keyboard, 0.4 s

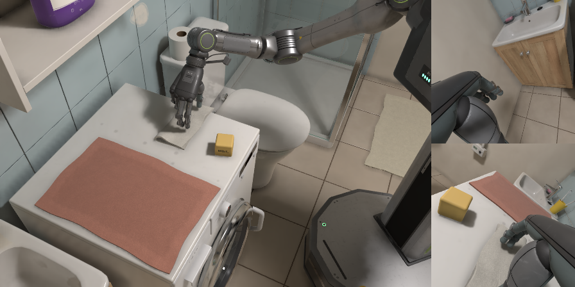R -70 949 981, -1 100 -2, -41 -2 -91, 91, tips 18 1 148, 28 109 149, 8 110 149, -12 48 78, -26 46 71. L 235 827 143, 0 100 0, 95 0 33, 114, tips 18 13 147, 25 -124 148, 5 -124 149, -15 -125 145, -33 -123 122. Camera 992, 1 75 67, 100 -1 0

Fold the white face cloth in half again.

R> d6 f8 s8 k1 e1 z8 thumb 0 -6 0 index 0 7 0 middle -1 6 0
